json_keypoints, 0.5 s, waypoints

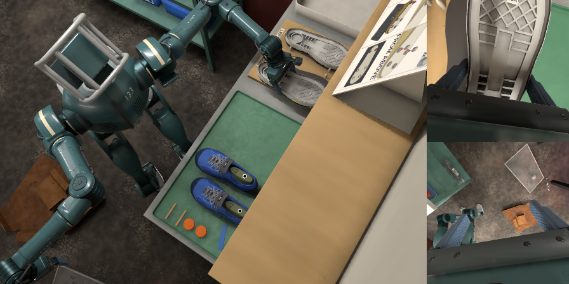R 429 -497 237, 0 0 -100, 0 -100 0, 110. L 326 590 104, 33 11 -94, 34 -94 1, 97. Base. Camera 864 58 1515, -34 10 -93, 58 80 -12
{"right": {"points": [429.2, -496.8, 356.8, 429.3, -431.9, 236.8, 429.4, -561.9, 236.8]}, "left": {"points": [286.2, 576.5, 216.2, 345.5, 534.9, 104.0, 305.8, 644.8, 103.2]}, "base": [0.0, 0.0, 0.000]}

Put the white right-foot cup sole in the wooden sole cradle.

{"right": {"points": [429.2, -496.8, 356.2, 429.3, -431.9, 236.2, 429.4, -561.9, 236.2]}, "left": {"points": [265.4, 652.7, 231.6, 323.3, 616.8, 119.3, 286.8, 717.2, 119.2]}, "base": [-0.1, 0.1, 0.000]}
